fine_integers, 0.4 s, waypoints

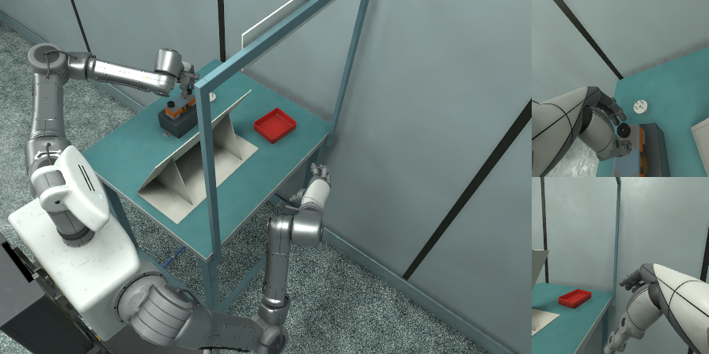R 644 -168 165, 34 63 -70, 89 2 45, 104, tips 9 -10 133, 25 112 135, 7 113 135, -11 113 131. L 670 416 132, -1 1 -100, -81 -59 1, 37, tips 14 -24 134, 26 -77 136, 7 -77 135, -11 -44 69. Base. Camera -19 -591 1220, 45 39 -80, 70 -71 5
64414,-16775,16481,-17624,-21240,-11390,10370,876,-1000,13306,2488,11228,13491,650,11271,13533,-1137,11311,13134,66989,41568,13250,27962,-14307,-224,3676,1421,-2411,13417,2585,-7687,13554,724,-7727,13505,-1103,-4387,6936,0,0,0

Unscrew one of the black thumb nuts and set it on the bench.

64425,-16770,16470,-17640,-21240,-11376,10370,877,-993,13308,2491,11221,13493,655,11266,13535,-1140,11305,13136,67037,41619,13350,19855,-24315,-34,3679,1444,-2449,13420,2591,-7614,13555,725,-7802,13506,-1109,-4388,7074,-5,-4,4
